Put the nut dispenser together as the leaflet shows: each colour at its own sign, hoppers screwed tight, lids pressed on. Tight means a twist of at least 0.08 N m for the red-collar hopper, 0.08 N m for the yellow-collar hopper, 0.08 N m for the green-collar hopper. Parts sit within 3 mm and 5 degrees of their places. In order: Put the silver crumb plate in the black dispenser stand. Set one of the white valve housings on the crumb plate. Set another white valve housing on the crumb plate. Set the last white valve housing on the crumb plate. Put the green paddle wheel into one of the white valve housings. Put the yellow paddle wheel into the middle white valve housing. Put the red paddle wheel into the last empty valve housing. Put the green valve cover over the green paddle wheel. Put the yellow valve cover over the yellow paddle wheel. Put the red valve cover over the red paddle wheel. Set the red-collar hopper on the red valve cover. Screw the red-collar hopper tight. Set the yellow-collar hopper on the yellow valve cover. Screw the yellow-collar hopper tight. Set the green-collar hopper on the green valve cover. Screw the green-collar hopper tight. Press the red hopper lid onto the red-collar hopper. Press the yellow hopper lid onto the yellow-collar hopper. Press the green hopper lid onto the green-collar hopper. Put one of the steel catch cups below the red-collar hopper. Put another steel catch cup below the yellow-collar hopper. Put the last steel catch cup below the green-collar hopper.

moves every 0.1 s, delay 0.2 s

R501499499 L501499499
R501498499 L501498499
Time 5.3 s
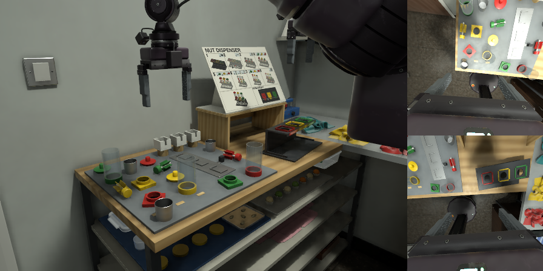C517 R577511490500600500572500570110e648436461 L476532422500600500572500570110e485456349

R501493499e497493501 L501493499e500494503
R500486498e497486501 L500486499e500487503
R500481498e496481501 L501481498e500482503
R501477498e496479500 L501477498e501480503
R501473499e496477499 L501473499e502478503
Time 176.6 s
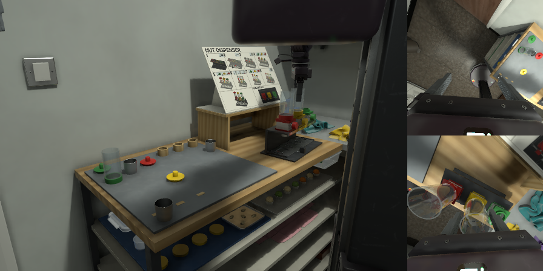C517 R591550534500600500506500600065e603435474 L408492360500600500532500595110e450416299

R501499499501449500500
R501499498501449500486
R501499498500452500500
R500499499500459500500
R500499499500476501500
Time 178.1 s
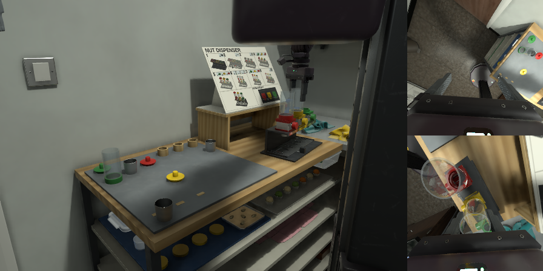C517 R591550534500600500472500596054e601433475 L408492360500600500532500595110e450416299

R501500499500552500500
R501499499500552500500
R501499499500552500500
R501500499500552500500e508518494
R501500498500552500500
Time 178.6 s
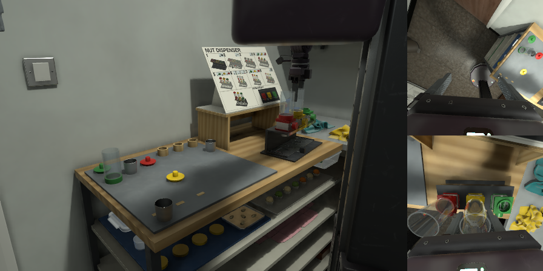C517 R591550534500600500565500576054e606441472 L408492360500600500532500595110e450416299

R501500498500552500500
R501500498500550500500
R501499498500547500500
R501499498500542500500
R501499498500536500500
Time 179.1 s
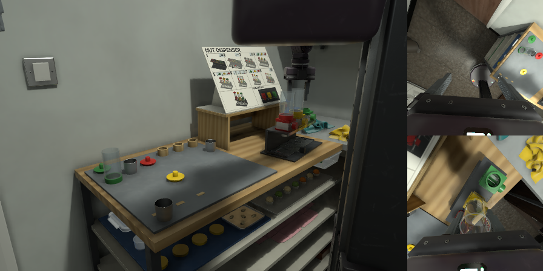C517 R591550534500600500599500488054e609449469 L408492360500600500532500595110e450416299

R501499499500532500507
R501500499500528500506
R501500499500522500500e500510500
R501500499501513500500
hold
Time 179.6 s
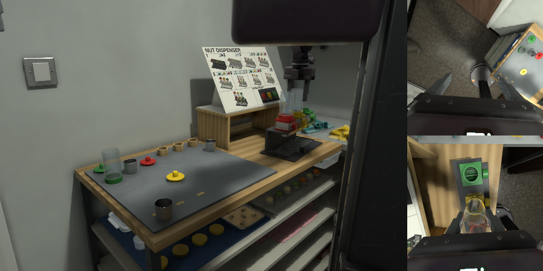C517 R591550534500600499571500430054e610454468 L408492360500600500532500595110e450416299

hold
hold
hold
R501500499500501500516
hold
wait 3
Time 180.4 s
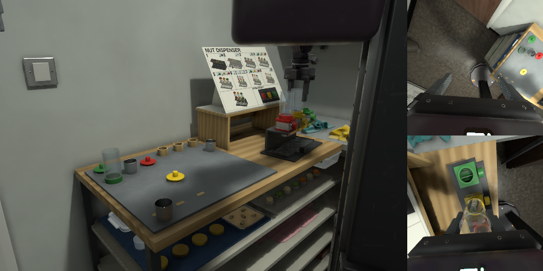C517 R591550534500600500564500423054e611456467 L408492360500600500532500595110e450416299

R500499499500501500500
R500492499500496500500e499493503
R500482499500486500500e499482502
R499473497500478500500e499470500
R496467496500472500500e498467499
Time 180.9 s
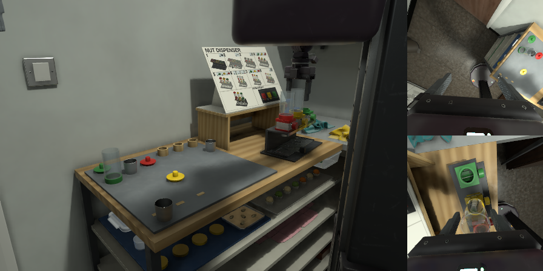C517 R591548534500600500567500426070e611455468 L408492361500600500533500595110e450416299

R486468492500472500500e497468498
R471476484500476500500e497474497
R458485478500480500506
R449492476500482500500e495489503
R445498475500483500500e490490510
